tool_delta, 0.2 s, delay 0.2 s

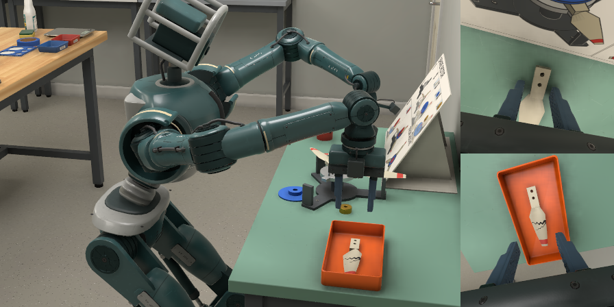R 249 653 1345, 0 100 1, 97 1 -24, 54. L 374 776 1937, 1 100 -1, -21 0 -98, 38. Base. Camera 791, -1 37 93, 100 1 0

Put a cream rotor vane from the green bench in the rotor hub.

R500500500 L500500500500500500462 B500500500
